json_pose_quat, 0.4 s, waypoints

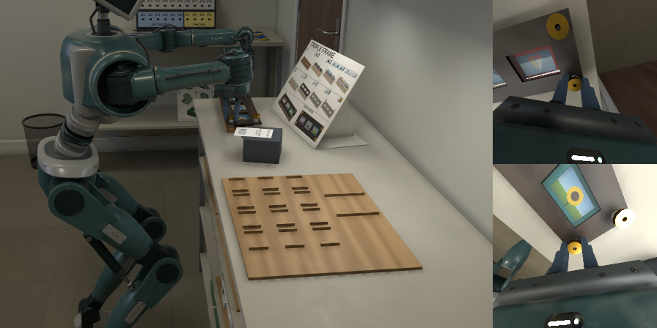R 436 26 854, 0 0 -100, 82 -57 0, 24. L 590 349 853, 0 0 -100, 62 78 0, 24. Base. Camera -161 -1840 1513, 31 87 -39, 95 -32 3
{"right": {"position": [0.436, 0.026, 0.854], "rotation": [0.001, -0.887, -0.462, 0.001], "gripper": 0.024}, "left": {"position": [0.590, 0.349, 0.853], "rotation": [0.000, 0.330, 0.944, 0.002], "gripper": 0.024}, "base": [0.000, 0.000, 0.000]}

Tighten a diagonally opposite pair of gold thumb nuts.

{"right": {"position": [0.437, 0.026, 0.854], "rotation": [0.001, -0.943, -0.332, 0.001], "gripper": 0.015}, "left": {"position": [0.590, 0.350, 0.853], "rotation": [0.001, 0.456, 0.890, 0.002], "gripper": 0.015}}
